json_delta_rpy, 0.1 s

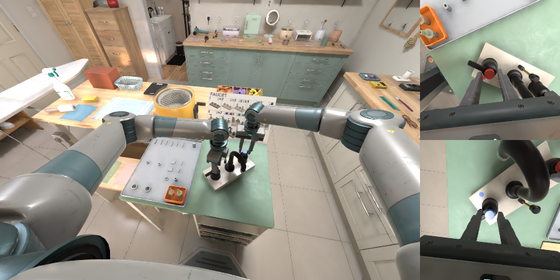R 663 -85 123, 0 0 -100, 1 100 0, 38. L 534 52 123, 0 0 -100, 97 -24 0, 38. Base. Head 10 48. Camera 135 14 776, 66 12 -75, 17 -98 0

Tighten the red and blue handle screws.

{"right": {"grip": 0.00}, "left": {"grip": 0.00}}
